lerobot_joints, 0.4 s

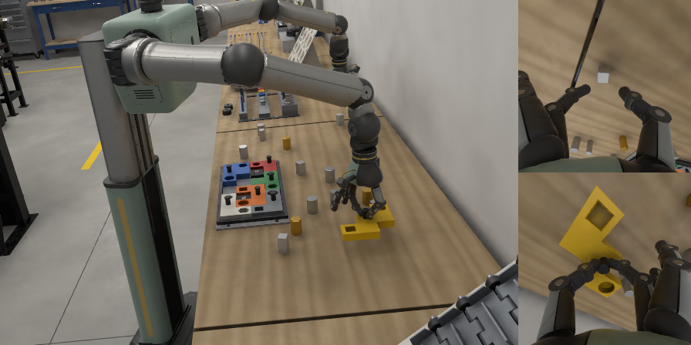R joints 94 25 -122 60 -65 18 -19, 658 -266 92, 0 0 -100, -84 54 0, 8, tips 0 -15 144, 23 79 144, 0 10 146, -23 80 145. L joints 98 58 -126 56 -67 19 -145, 538 609 105, 0 0 -100, 57 -82 0, 42, tips 0 31 145, 23 -103 129, 0 -29 146, -23 -103 129. Torso joints 831. Base. Camera 694 -1444 772, -23 88 -42, 97 21 -9
{"right_j1.pos": 94.4, "right_j2.pos": 24.5, "right_j3.pos": -122.0, "right_j4.pos": 60.1, "right_j5.pos": -64.8, "right_j6.pos": 18.2, "right_j7.pos": -18.8, "right_grip.pos": 6, "right_thumb_x.pos": 0.0, "right_thumb_y.pos": -15.3, "right_thumb_z.pos": 144.2, "right_index_x.pos": 23.0, "right_index_y.pos": 79.0, "right_index_z.pos": 144.4, "right_middle_x.pos": 0.0, "right_middle_y.pos": 10.3, "right_middle_z.pos": 146.1, "right_ring_x.pos": -23.0, "right_ring_y.pos": 79.5, "right_ring_z.pos": 144.7, "left_j1.pos": 97.8, "left_j2.pos": 58.4, "left_j3.pos": -125.8, "left_j4.pos": 56.0, "left_j5.pos": -67.4, "left_j6.pos": 19.3, "left_j7.pos": -145.1, "left_grip.pos": 33, "left_thumb_x.pos": 0.0, "left_thumb_y.pos": 30.8, "left_thumb_z.pos": 144.7, "left_index_x.pos": 23.0, "left_index_y.pos": -102.7, "left_index_z.pos": 129.1, "left_middle_x.pos": 0.0, "left_middle_y.pos": -29.1, "left_middle_z.pos": 146.3, "left_ring_x.pos": -23.0, "left_ring_y.pos": -102.7, "left_ring_z.pos": 128.9, "t1.pos": 831.2, "forward.pos": 0.0, "left.pos": 0.0, "turn_left.pos": 0.0}

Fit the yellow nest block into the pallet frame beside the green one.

{"right_j1.pos": 98.1, "right_j2.pos": 24.2, "right_j3.pos": -125.3, "right_j4.pos": 62.4, "right_j5.pos": -64.3, "right_j6.pos": 20.8, "right_j7.pos": -25.6, "right_grip.pos": 0, "right_thumb_x.pos": 0.0, "right_thumb_y.pos": 8.8, "right_thumb_z.pos": 131.7, "right_index_x.pos": 23.0, "right_index_y.pos": 78.6, "right_index_z.pos": 144.6, "right_middle_x.pos": 0.0, "right_middle_y.pos": -24.9, "right_middle_z.pos": 122.7, "right_ring_x.pos": -23.0, "right_ring_y.pos": 79.2, "right_ring_z.pos": 144.9, "left_j1.pos": 97.9, "left_j2.pos": 58.5, "left_j3.pos": -125.7, "left_j4.pos": 56.1, "left_j5.pos": -67.4, "left_j6.pos": 19.3, "left_j7.pos": -145.1, "left_grip.pos": 34, "left_thumb_x.pos": 0.0, "left_thumb_y.pos": 31.5, "left_thumb_z.pos": 144.5, "left_index_x.pos": 23.0, "left_index_y.pos": -102.6, "left_index_z.pos": 129.2, "left_middle_x.pos": 0.0, "left_middle_y.pos": -29.6, "left_middle_z.pos": 146.4, "left_ring_x.pos": -23.0, "left_ring_y.pos": -102.8, "left_ring_z.pos": 128.8, "t1.pos": 831.3, "forward.pos": -0.1, "left.pos": -0.1, "turn_left.pos": 0.0}
